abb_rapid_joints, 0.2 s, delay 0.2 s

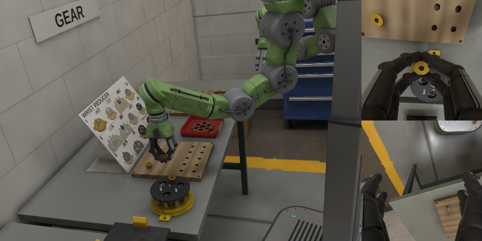R joints 31 -37 93 63 105 165 -16, 377 -372 144, 0 0 -100, 0 100 0, 126, tips 18 -74 147, 18 74 147, -18 74 147, -18 -74 147. L joints 47 5 48 66 105 165 78, 391 531 101, 0 -1 -100, -94 -35 0, 0, tips 19 5 146, 18 -7 146, -18 -6 145, -18 6 145. Torso joints 766. Base. Camera -330 1333 761, 55 -71 -44, -82 -56 -14
T_ROB_R: MoveAbsJ [30.7,-37.4,93.1,62.6,104.8,165.0,-15.9], vmax, fine, tool0;
T_ROB_R: g_MoveTo 126.1;
T_ROB_R: Set_thumb [18.4,-73.8,146.7];
T_ROB_R: Set_index [18.4,73.7,146.7];
T_ROB_R: Set_middle [-18.4,73.7,146.7];
T_ROB_R: Set_ring [-18.4,-73.7,146.7];
T_ROB_L: MoveAbsJ [47.4,5.0,47.6,65.6,105.2,165.2,77.8], vmax, fine, tool0;
T_ROB_L: g_MoveTo 0.0;
T_ROB_L: Set_thumb [18.9,4.8,146.0];
T_ROB_L: Set_index [18.4,-6.7,146.5];
T_ROB_L: Set_middle [-18.4,-6.2,145.5];
T_ROB_L: Set_ring [-18.4,6.3,145.5];
Set_torso [765.6];
Set_base [0.0,0.0,0.0];

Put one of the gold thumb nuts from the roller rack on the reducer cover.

T_ROB_L: MoveAbsJ [54.3,15.6,34.3,68.7,104.9,165.4,120.1], vmax, fine, tool0;
T_ROB_L: Set_thumb [18.1,-5.8,140.4];
T_ROB_L: Set_index [18.4,10.1,138.5];
T_ROB_L: Set_middle [-18.4,8.4,138.6];
T_ROB_L: Set_ring [-18.4,-8.3,138.6];
Set_base [0.0,0.1,0.0];
